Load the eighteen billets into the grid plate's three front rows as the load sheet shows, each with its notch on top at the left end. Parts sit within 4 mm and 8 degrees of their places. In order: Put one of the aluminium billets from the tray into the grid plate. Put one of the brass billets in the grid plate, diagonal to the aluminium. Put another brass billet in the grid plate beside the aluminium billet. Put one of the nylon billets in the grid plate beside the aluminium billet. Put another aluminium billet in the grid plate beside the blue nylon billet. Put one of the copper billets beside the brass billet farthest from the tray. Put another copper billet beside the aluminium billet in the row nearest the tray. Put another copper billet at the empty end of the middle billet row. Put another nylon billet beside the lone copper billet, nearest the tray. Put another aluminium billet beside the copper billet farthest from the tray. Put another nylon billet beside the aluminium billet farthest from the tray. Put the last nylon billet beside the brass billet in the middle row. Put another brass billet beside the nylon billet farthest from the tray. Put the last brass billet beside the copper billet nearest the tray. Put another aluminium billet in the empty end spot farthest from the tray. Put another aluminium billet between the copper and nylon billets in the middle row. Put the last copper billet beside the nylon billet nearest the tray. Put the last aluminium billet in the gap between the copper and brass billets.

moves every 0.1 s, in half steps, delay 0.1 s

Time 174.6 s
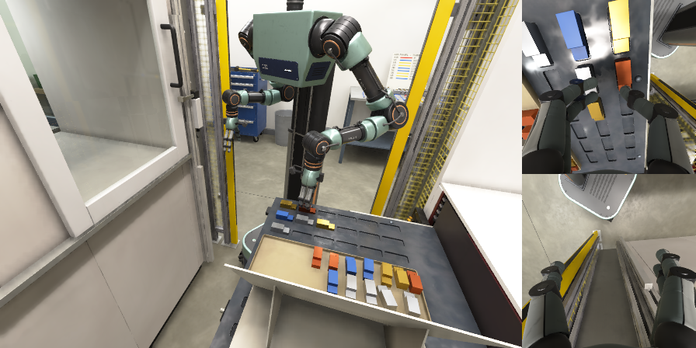C530 R466626540499600500467500406126t500425646i512574647m488574647e532569584 L546637421500600500569500572031t500525645i512476646m488476647e617563456

L499498374500594500500
L499498380500592500500
L497498391500584500500
L499496394500582500500
L500498398498578501500
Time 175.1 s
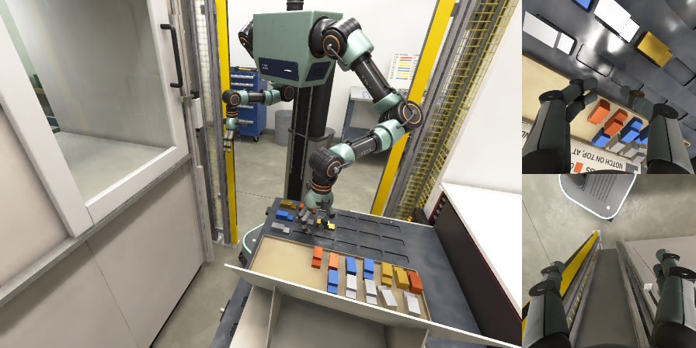C530 R466626540499600500467500406126t500425646i512574647m488574647e532569584 L546636389500600501600500499032t500525645i512476646m488476647e610558434

L500500416498566501500
L500504446497546500500
L498508474497524500500
L500510493
L500506500
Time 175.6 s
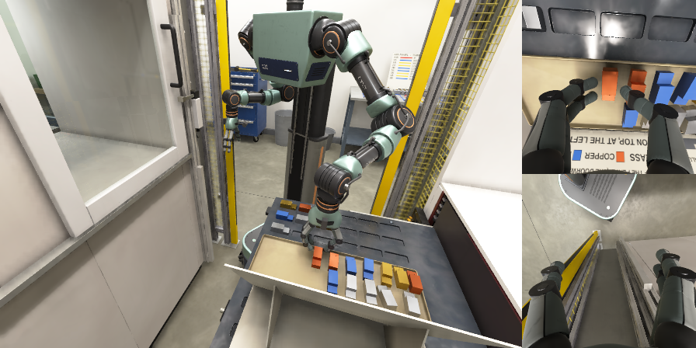C530 R466626540500600500467500406126t500425646i512574647m488574647e532569584 L546639378500600500595500470032t500525645i512476646m488476647e602560430

L500504503500500500500
hold
hold
hold
L500512503
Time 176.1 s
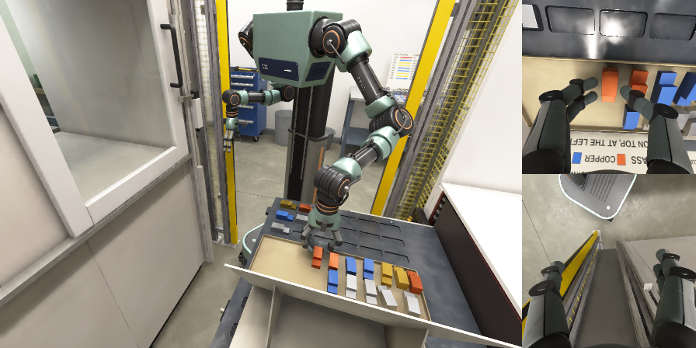C530 R466626540500600500467500406126t500425646i512574647m488574647e532569584 L546640378500600500595500470032t500525645i512476646m488476647e602561430

L500524503499502498500
L500524503
L497518502
L497510502
hold
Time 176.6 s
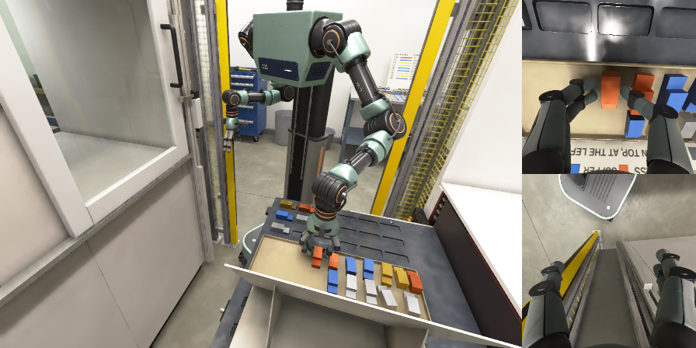C530 R466626540500600500467500406126t500425646i512574647m488574647e532569584 L545645378500600500595500469032t500525645i512476646m488476647e598565432

hold
Lt500496500i500503500m500504500
Lt500495500i500504500m500505500
Lt500495500m500505500
Lt500501500i500504500m500505500
Lt500502500i500504500m500505500
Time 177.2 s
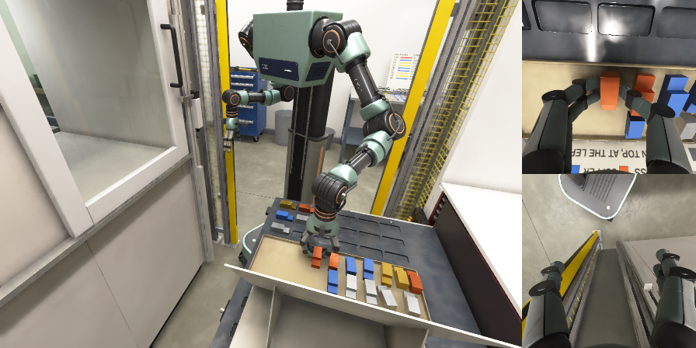C530 R466626540499600500467500406126t500425646i512574647m488574647e532569584 L545645378500600500595500469025t500523646i512481646m488481647e599565432

Li500504500
Lt500493498i500503499m500504498
Lt500482494i500509497m500510496
Lt500474489i500516493m500517493
Li500517493m500518493
L500494503t500477490
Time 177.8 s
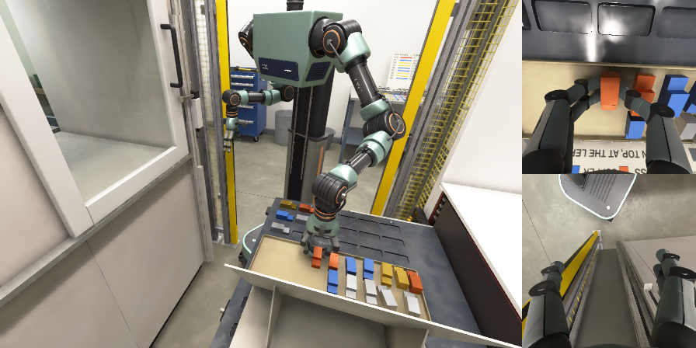C530 R466626540499600500467500406126t500425646i512574647m488574647e532569584 L545645378500600500595500469020t500519645i512483646m488483646e599565432

L500482503t500479491i500516494m500517493
L500468503
L500458503t500480492i500515494
L500452503498498501500m500516494
L497462510500488500500
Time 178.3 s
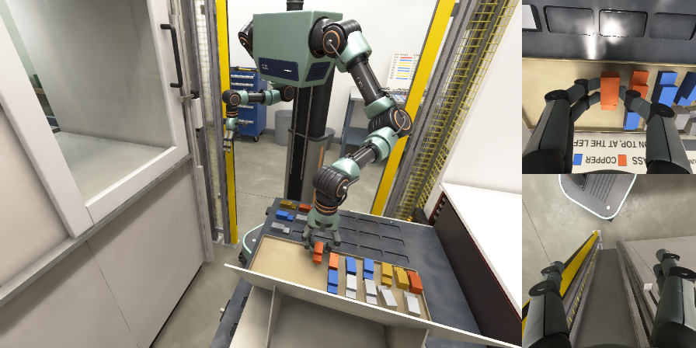C530 R466626540500600500467500406126t500425646i512574647m488574647e532569584 L545637378500600500595500470020t500520645i512483646m488483646e603560430

L495476516500474500500
L488488531500450500500t500481492
L483494545500426500500m500515494
L480496554500410500500
L480496557500402500500i500514494
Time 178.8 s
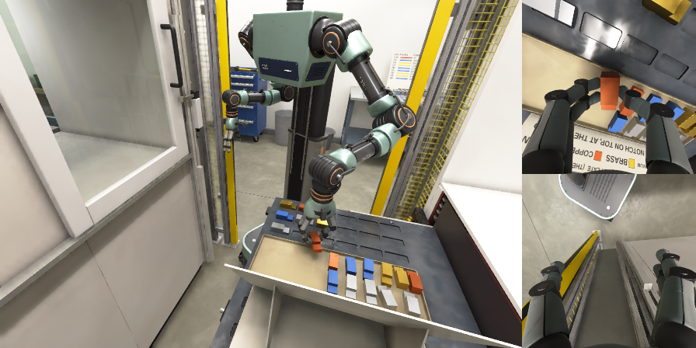C530 R466626540500600500467500406126t500425646i512574647m488574647e532569584 L541635388500600500595500532020t500520645i512483646m488483646e605561433

L479496560500398500500
L481496559500400500500
L482496553498410501500
L485500543500424500500
L488512531501444502500
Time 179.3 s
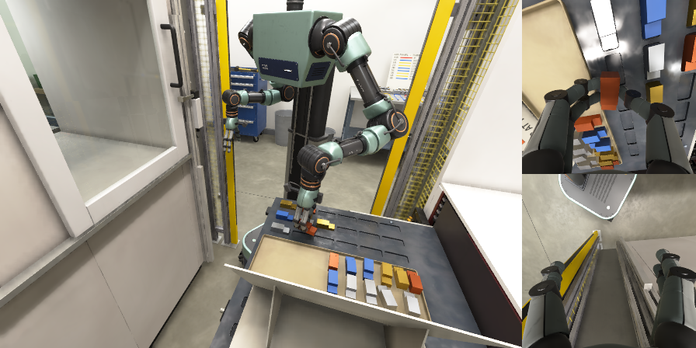C530 R466626540499600500467500406126t500425646i512574647m488574647e532569584 L537635401500600500545500589020t500520645i512483646m488483646e604567442

L493526520500466500500
L498532511500484500500
L499530506
L498520501
L498512501
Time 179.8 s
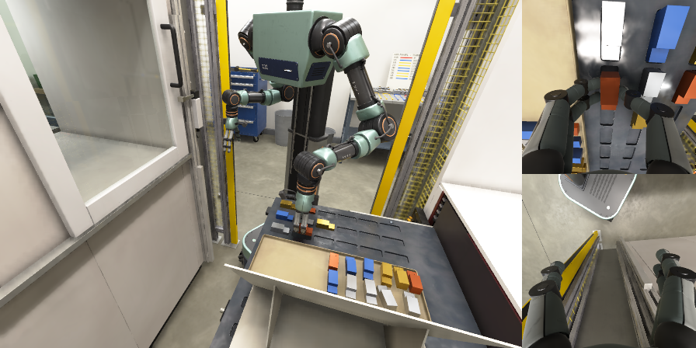C530 R466626540500600500467500406126t500425646i512574647m488574647e532569584 L536643403500600500530500595020t500520645i512483646m488483646e601571448

L500504500
hold
hold
L497500502
L495504504499502498500
L497506502
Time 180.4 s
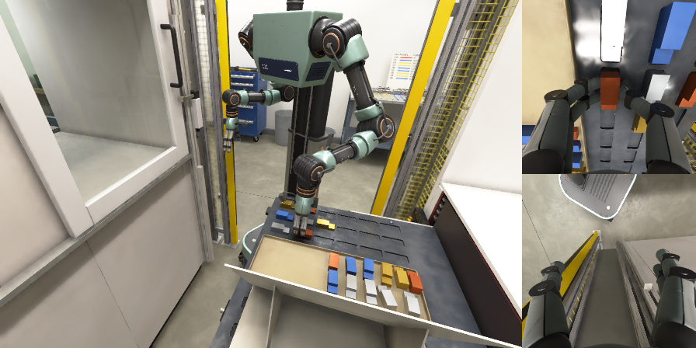C530 R466626540499600500467500406126t500425646i512574647m488574647e532569584 L536645403500600500531500595020t500520645i512483646m488483646e599572449

L498508501
L500508503
L500506503
L501502502
hold
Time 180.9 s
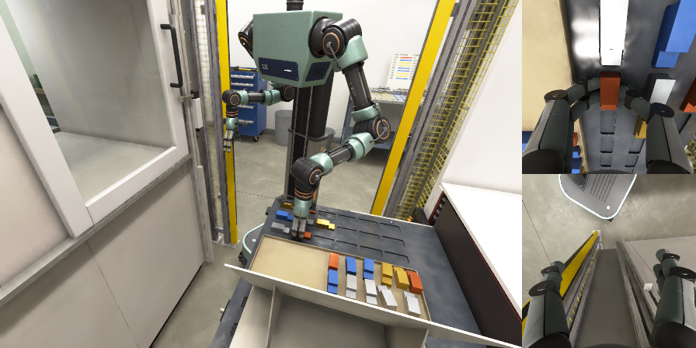C530 R466626540500600500467500406126t500425646i512574647m488574647e532569584 L535648403500600500531500595020t500520645i512483646m488483646e598573450

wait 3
L501498502
hold
hold
L501502502t500490497i500508498m500508498
L501502502501500502500t500501500i500501500m500501500
L501500502t500502500i500498500m500498500
L500496503500500500500t500503500i500497500m500497500
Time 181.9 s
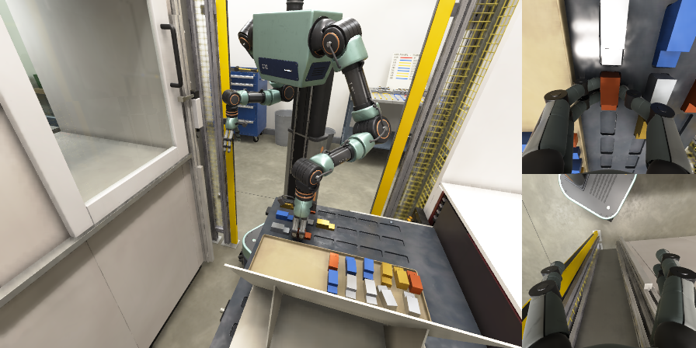C530 R466626540500600500467500406126t500425646i512574647m488574647e532569584 L536648403500600500531500595024t500522645i512481646m488481647e598573449

L501484504t500503500i500496500m500496500
L500468503
L501452502
L497446502m500498500
L482460503i500499500
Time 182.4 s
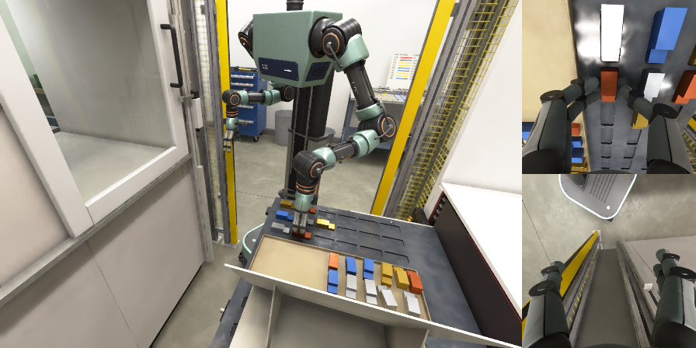C530 R466626540499600500467500406126t500425646i512574647m488574647e532569584 L535637404500600500532500595030t500524646i512477646m488478647e602570446

L462482503
L429488505i500499500m500499500
L399488507t500501500
L391486510
L398486510
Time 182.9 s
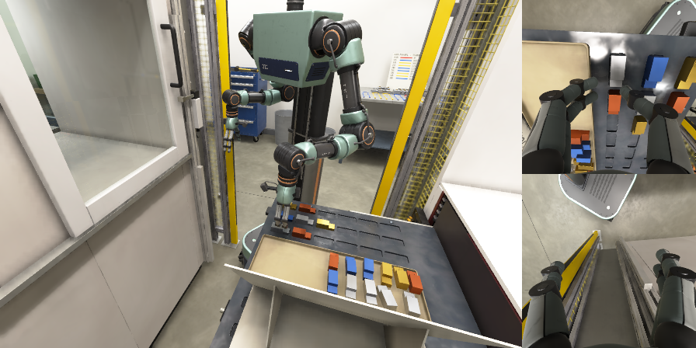C530 R466626540500600500467500406126t500425646i512574647m488574647e532569584 L512634405500600500531500595032t500525646i512476646m488476647e579580452

L426488507
L458492504
L482496503
hold
hold
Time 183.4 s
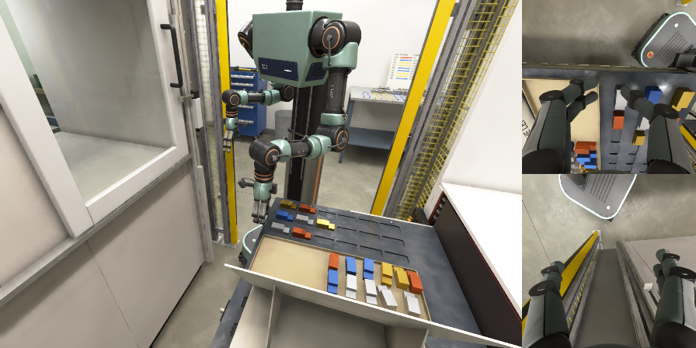C530 R466626540500600500467500406126t500425646i512574647m488574647e532569584 L504633406500600500532500595032t500525646i512476646m488476647e565582455

hold
L500496500
R501490502e500492500 L500488500e500490500
R501474502e500476500 L501474502e500474500
R501460502e500462500 L501460502e500462500
R501448502e500458497 L501448502e502458499
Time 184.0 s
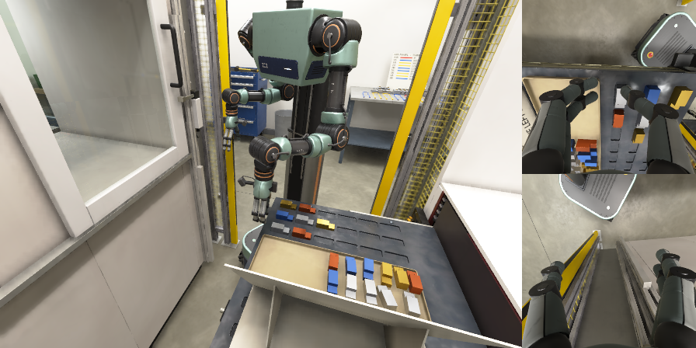C530 R466623540500600500467500406126t500425646i512574647m488574647e532564584 L503629406500600500532500595032t500525646i512476646m488476647e566577455

R501450502e500460497 L501448502e500458497
R501454502e500460497 L501454502e502460499
R501458502e500460500 L501458502e500460500
R501460502e500460500 L501460502e500460500
R501472502e497462502 L501470502e500462503
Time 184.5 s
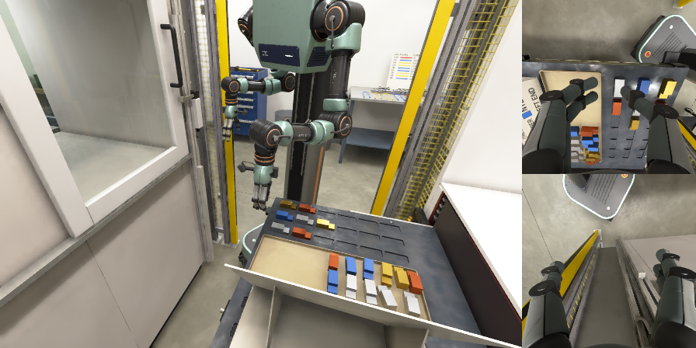C530 R466610540500600500467500406126t500425646i512574647m488574647e532553584 L504616406500600500531500595032t500525646i512476646m488476647e566566454

R501486502e498472504 L501484502e500472503
hold
hold
hold
hold
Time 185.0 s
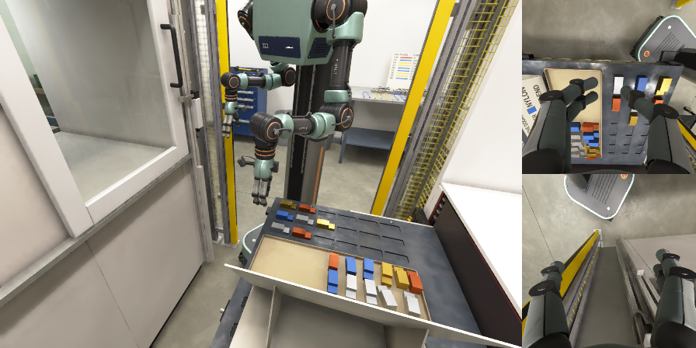C530 R466607540500600500467500406126t500425646i512574647m488574647e532550584 L504614406500600500532500595032t500525646i512476646m488476647e566563455

B501500501
B506505510
B516514526
R499498496 B525522542
B530526550
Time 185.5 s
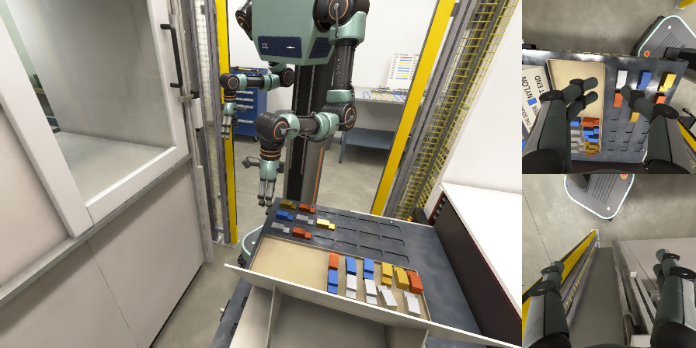C530 R464607529500600499474499404126t500425646i512574647m488574647e527550576 L511613397500600499525501597032t500525646i512476646m488476647e570563449

B529526548
B521519535
B509508517
B506500512
B515498522
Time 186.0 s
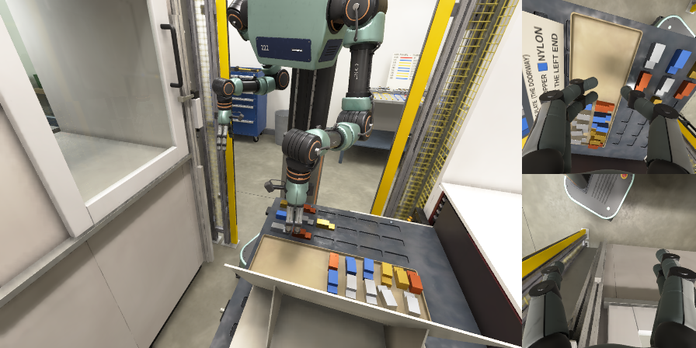C530 R462607505499600500486500401126t500425646i512574647m488574647e519549562 L526613380500600500512500599032t500525646i512476646m488476647e577563441

B527499539
B537500553
B545501562
B548501566
B546501565
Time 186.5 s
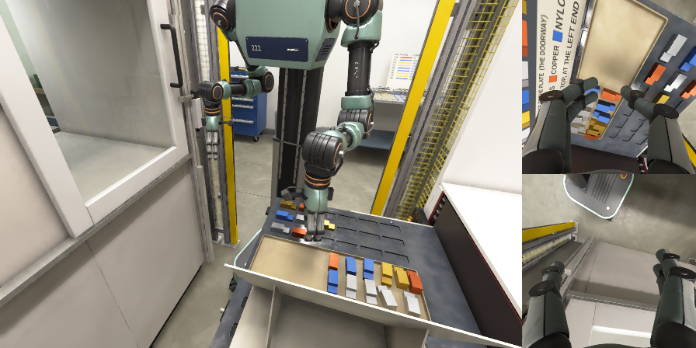C530 R451607473500600500505500400126t500425646i512574647m488574647e496550540 L537614363500600500493500600032t500525646i512476646m488476647e576563433

B542501561
B534500551
B524500537
B513500519
hold
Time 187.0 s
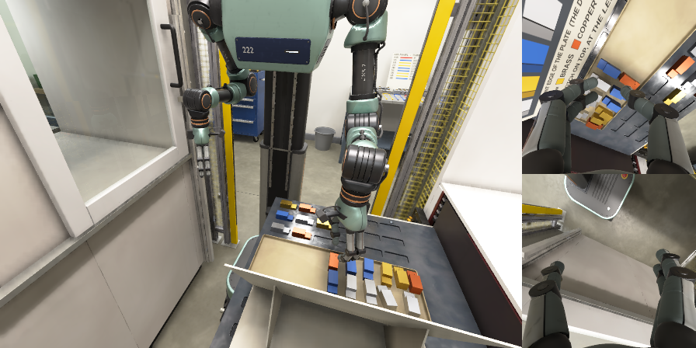C530 R448607447500600500521500402126t500425646i512574647m488574647e482549520 L552614353500600500477500597032t500525646i512476646m488476647e579563428

hold
hold
R500498503
hold
hold
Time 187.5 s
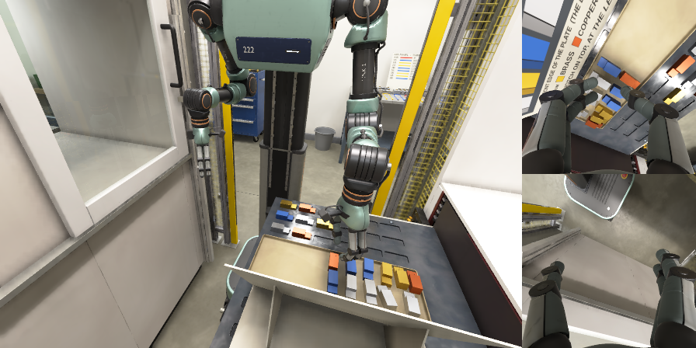C530 R449607448500600500521500402126t500425646i512574647m488574647e482550520 L552614354500600500477500597032t500525646i512476646m488476647e579563428

hold
hold
hold
L503508510500486500500
L505524521500466500500
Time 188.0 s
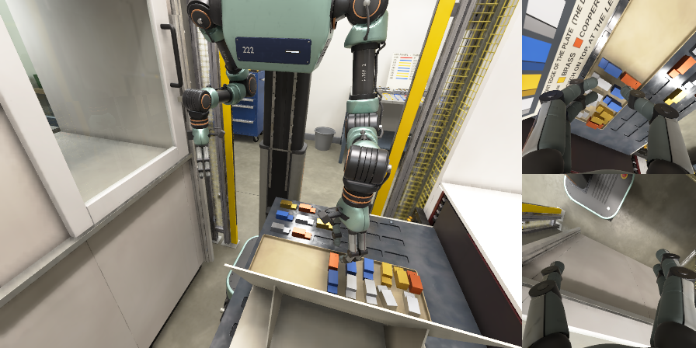C530 R449607448500600500521500402126t500425646i512574647m488574647e482550520 L552615354500600500470500595032t500525646i512476646m488476647e579563428

L509550536500436500500
L512570551500412500500
L513574555498404501500
L513570552497408500500
L510552537500434500500
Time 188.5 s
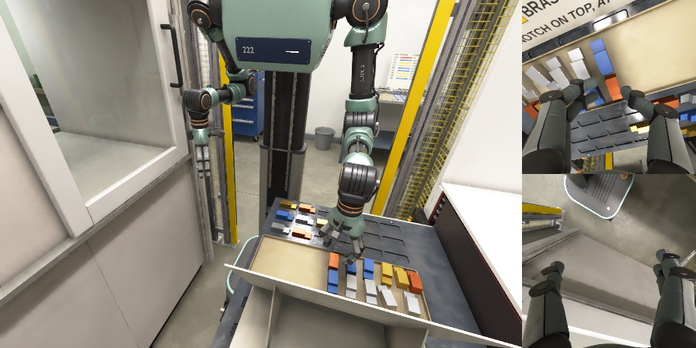C530 R449607448500600500521500402126t500425646i512574647m488574647e482550520 L555632366500600500414500552032t500525646i512476646m488476647e581564440

L505538524500460500500
L503524510500480500500
L501514504
L500506500
L500502500
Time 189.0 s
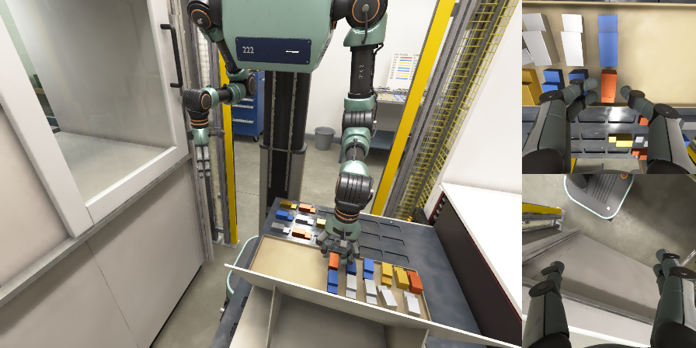C530 R449607448500600500521500402126t500425646i512574647m488574647e482550520 L555639369500600500406500534032t500525646i512476646m488476647e581564442

hold
hold
L501514504
L499528506
L496526505
L494516505
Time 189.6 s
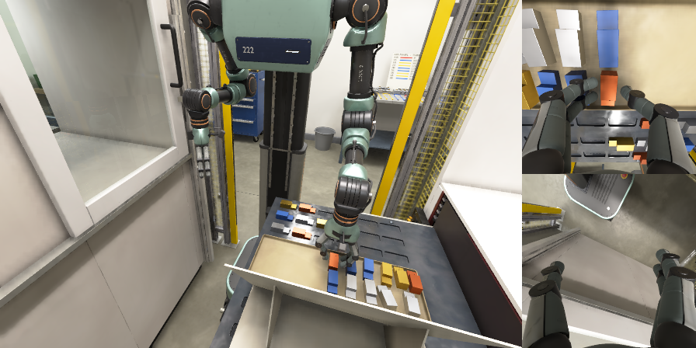C530 R449607448500600500521500402126t500425646i512574647m488574647e482550520 L555643369500600500406500534032t500525646i512476646m488476647e579564442

L495508504
hold
hold
hold
Lt500495500i500499500
hold
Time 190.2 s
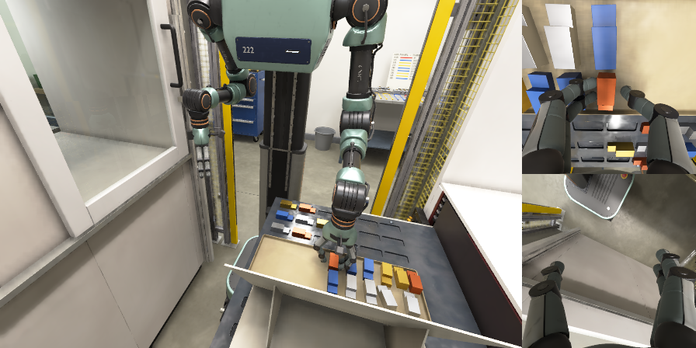C530 R449607448500600500521500402126t500425646i512574647m488574647e482550520 L555645370500600500406500534031t500523646i512475646m488476647e579564442

Lt500495500
Lt500495500
Lt500497499i500503500m500504499
Lt500490496i500509498m500510497
Lt500483491i500516495m500517494
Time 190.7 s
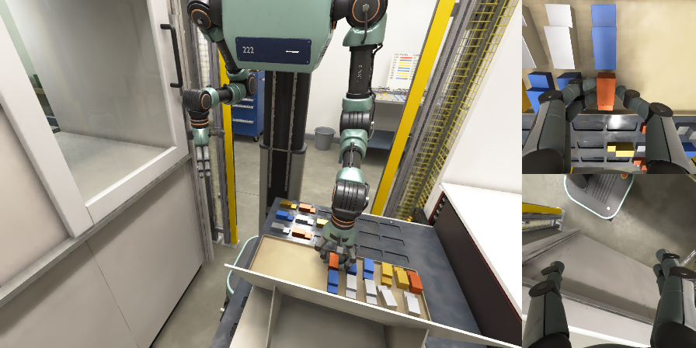C530 R449607448500600500521500402126t500425646i512574647m488574647e482550520 L555645370500600500406500534023t500517645i512477646m488478646e579564442

Lt500478489i500519493m500520493
L498490501
L498476501t500478489i500518493m500520493
L500464500i500518494
L501456502
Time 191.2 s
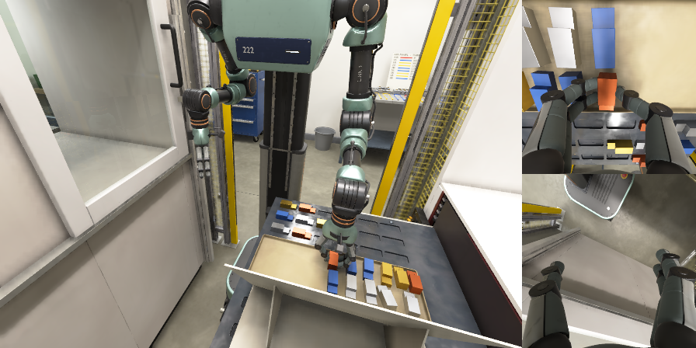C530 R449607448500600500521500402126t500425646i512574647m488574647e482550520 L555640369500600500406500534020t500516644i512479646m488479646e580564443

L506460505500504500500
L517470510499514498500
L540484520499530498500
L568494535500550500500
L587496545500566500500
